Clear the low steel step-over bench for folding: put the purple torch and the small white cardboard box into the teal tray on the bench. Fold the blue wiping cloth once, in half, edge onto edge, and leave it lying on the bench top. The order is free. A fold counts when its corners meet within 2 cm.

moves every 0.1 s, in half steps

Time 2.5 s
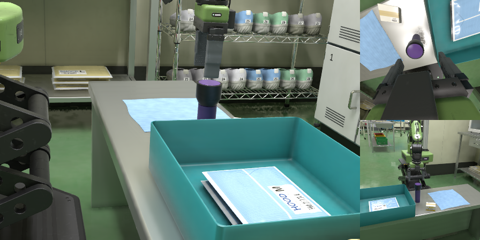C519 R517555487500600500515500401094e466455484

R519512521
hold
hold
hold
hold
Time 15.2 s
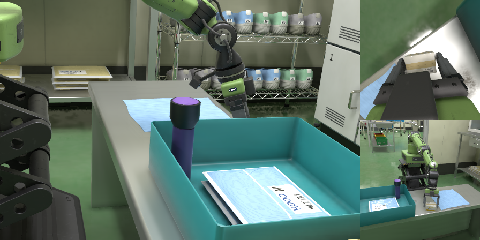C519 R545596513534594495485500401080e470510504

hold
R496496498500500500497
R498496499
R499496497501500498497
hold
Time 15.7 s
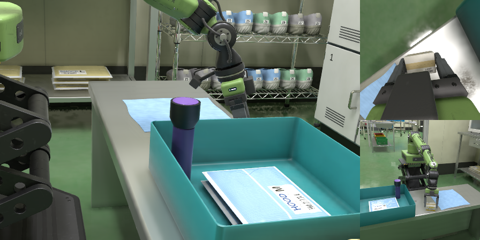C519 R545595513534594495485500401074e470509504

R498498499500500500497
hold
hold
R496494498
R498474499
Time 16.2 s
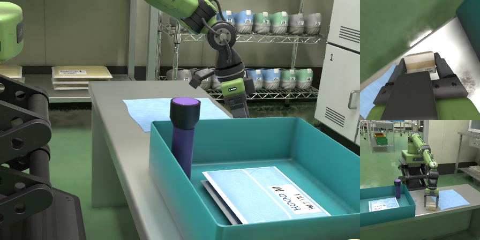C519 R545595513534594495485500401073e470509505

R500448500
R500428500
R499420497
R499416497
R497420497
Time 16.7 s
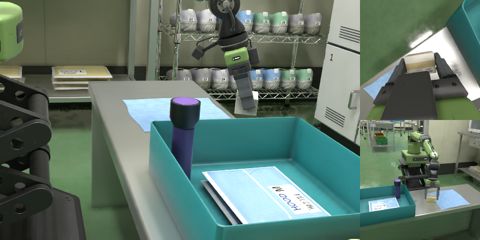C519 R545576513535594495485500401073e472489504

R496434498
R498452499
R497474501
R498490499
hold
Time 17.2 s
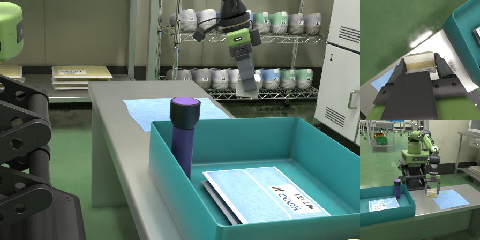C519 R545567513534594495485500401073e472480503

hold
R492494468
R486488437500502500500
R483486419502510501500
R483490419502520501500
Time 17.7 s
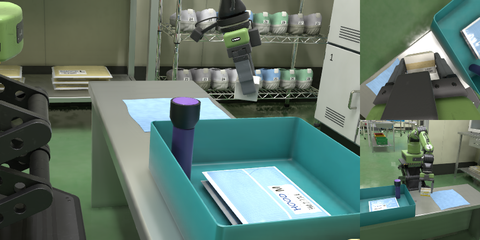C519 R543566500534594493480500402073e472474496

R483494423500536500500
R484496430500552500500
R483498432500560500500
R482498429500560500500
R481498427499560502500
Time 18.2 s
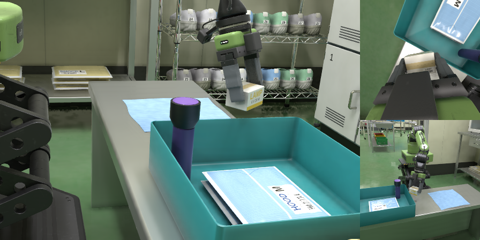C519 R538566481527594478436501423073e472472490

R483500428499560502500
R483500432500560500500
R483502432498558499500
R485510439498554499500
R486528451500546500500
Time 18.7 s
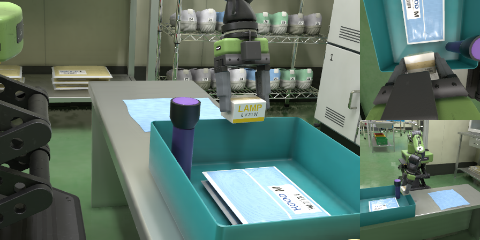C519 R535568464512594468406500467073e474480486

R490560467500526500500
R494588482
R496592494
R497580501
R499552502
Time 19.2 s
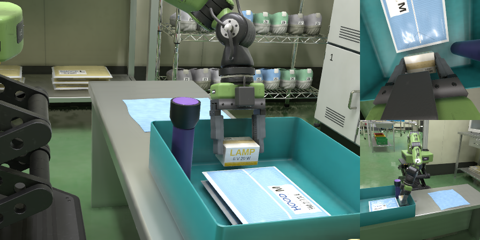C519 R533589461508594467403500474073e474502486

R499532502
R500520500
R501516498
R500508500
hold
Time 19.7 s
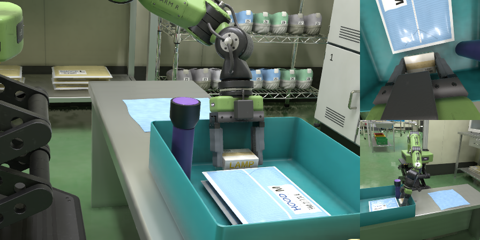C519 R534594461509594467403500474073e472511487

hold
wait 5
R497498501500500500509
hold
hold
R498496499
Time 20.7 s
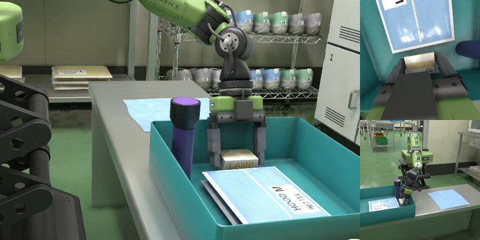C519 R534594461509594467404500474082e472511487

R498478499
R498446499
R497414501
R497394503
R492404525502494501500
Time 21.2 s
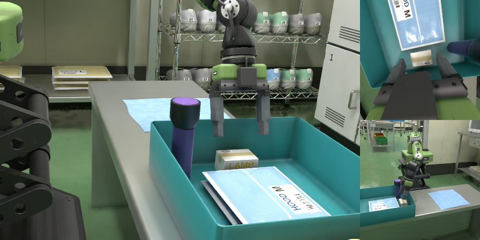C519 R534576462510594467404501473082e475492486

R482436558507482505500
R474474587509472510497
R469502602511468511508
R468516610511466509500
R466518614511466509500
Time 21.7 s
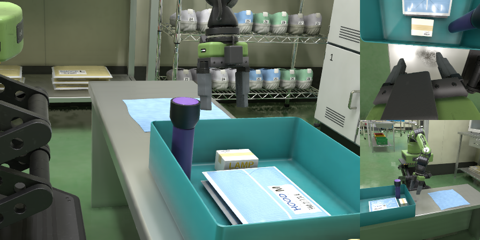C519 R527573487510597478415497448079e473477491

R468516615511466509500e496502535
R467516612511464509497
R467518608511464509500
R466516610511464509500
R466520610511466509508
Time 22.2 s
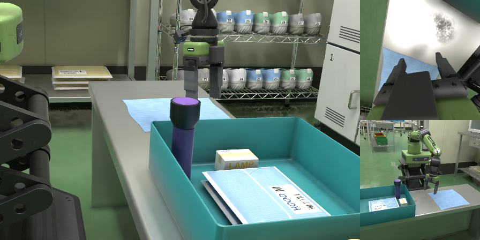C519 R518578517507599490437497422080e472478501

R466524610509468508500
R466530605508474508500
R468530606508478506500
R469532602507480505500
R470534600507480505500
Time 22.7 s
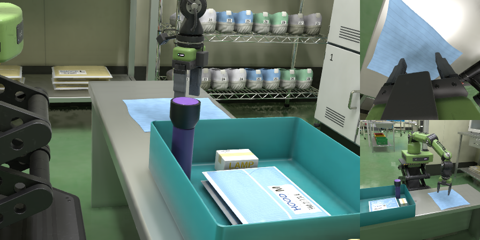C519 R509587545502600498456499410078e467488518

R477542579507484505500
R486550542504492502500
R496550515503498499503
R498542504
R500528500
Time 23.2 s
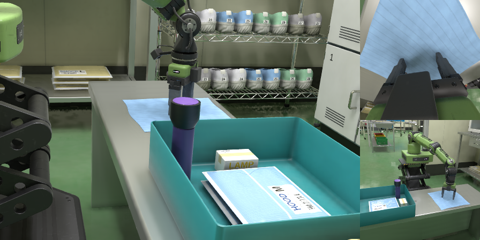C519 R507599554500600500461500408081e462505526

R501510498500500500497
hold
hold
R497504497500500500496
R497504497500500500497
